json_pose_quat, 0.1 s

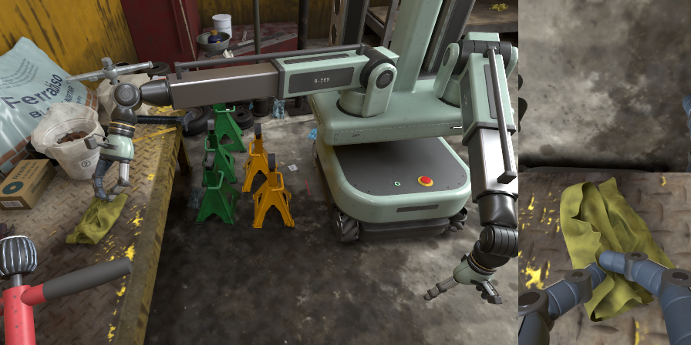R 373 -894 488, 67 -26 -69, -49 -86 -15, 18, tips 0 -7 144, 12 4 143, -12 53 146. L 566 -18 196, 0 0 -100, 0 -100 0, 126, tips 0 75 145, 12 -74 147, -12 -74 147. Camera 916 -546 1024, -73 3 -68, 8 100 -4
{"right": {"position": [0.373, -0.894, 0.488], "rotation": [0.032, 0.882, -0.261, 0.391], "gripper": 0.018, "thumb": [0.000, -0.007, 0.144], "index": [0.012, 0.004, 0.143], "middle": [-0.012, 0.053, 0.146]}, "left": {"position": [0.566, -0.018, 0.196], "rotation": [0.001, -1.000, 0.000, 0.000], "gripper": 0.126, "thumb": [0.000, 0.075, 0.145], "index": [0.012, -0.074, 0.147], "middle": [-0.012, -0.074, 0.147]}}

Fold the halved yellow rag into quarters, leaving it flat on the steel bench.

{"right": {"position": [0.373, -0.895, 0.487], "rotation": [0.014, 0.893, -0.223, 0.392], "gripper": 0.003, "thumb": [0.000, -0.004, 0.143], "index": [0.012, 0.001, 0.142], "middle": [-0.012, 0.053, 0.147]}}
